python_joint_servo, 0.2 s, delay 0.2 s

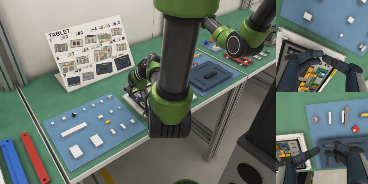R joints 21 11 83 39 -106 77, 504 -310 103, 0 0 -100, 0 -100 0, 8, tips 0 -13 129, 12 12 131, -12 12 131. L joints -36 -7 92 -40 -65 -112, 431 58 43, 6 3 -100, 93 36 6, 0, tips 0 9 129, 12 -5 129, -12 -10 132. Torso joints 814. Base. Camera -180 516 722, 61 -47 -64, -60 -80 2
right.servo_j([0.359, 0.186, 1.457, 0.674, -1.851, 1.335])
right.gripper.move(0.008)
right.move_thumb(0.000, -0.013, 0.129)
right.move_index(0.012, 0.012, 0.131)
right.move_middle(-0.012, 0.012, 0.131)
left.servo_j([-0.624, -0.114, 1.609, -0.701, -1.131, -1.961])
left.gripper.move(0.000)
left.move_thumb(0.000, 0.009, 0.129)
left.move_index(0.012, -0.005, 0.129)
left.move_middle(-0.012, -0.010, 0.132)
torso.move(0.814)
base.move(0.000, 0.000, 0.000)

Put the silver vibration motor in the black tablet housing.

right.move_index(0.012, 0.013, 0.131)
left.servo_j([-0.717, -0.124, 1.576, -0.699, -1.086, -1.947])
left.move_thumb(0.000, 0.006, 0.127)
left.move_middle(-0.012, -0.004, 0.129)
